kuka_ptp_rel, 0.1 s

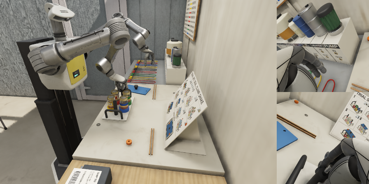R joints 113 11 -100 121 -119 80 -32, 389 90 92, 3 10 -99, 100 -9 2, 14, tips 15 32 134, 26 63 136, 7 61 135, -11 46 60. L joints 112 81 -113 113 -108 78 -74, 565 378 213, 0 0 -100, -63 -78 0, 62, tips 12 -12 134, 25 -90 136, 6 -90 135, -11 -43 71. Torso joints 701. Base. Camera 650 -870 583, -13 88 -46, 99 13 -2

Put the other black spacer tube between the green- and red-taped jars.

R: GRIP(14.8)
R: SET_index({index_x 0.1, index_y 2.3, index_z 0.1})
R: SET_middle({middle_x 0.1, middle_y 2.7, middle_z 0.9})
L: PTP_REL {A1 -1.28, A2 -1.70, A3 0.01, A4 1.35, A5 0.19, A6 1.73, A7 6.26}
L: GRIP(68.7)
